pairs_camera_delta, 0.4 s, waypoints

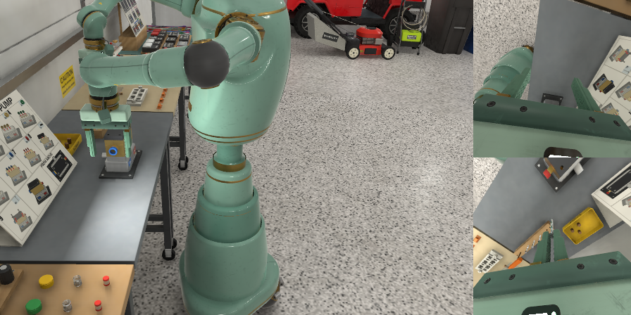R -479 -262 1398, -5 87 49, -46 41 -79, 8. L -321 -16 1023, -4 87 49, -100 -2 -6, 77. Base. Camera 1567, 4 -87 -49

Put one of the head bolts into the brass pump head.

R: position x=+26 y=+1 z=-37 rotation rx=+1.1 ry=-24.5 rz=-13.9 grip=-8 | L: position x=+0 y=+0 z=+0 rotation rx=+0.0 ry=+0.0 rz=+0.1 | base forward=+0 left=+0 turn_left=+0.0
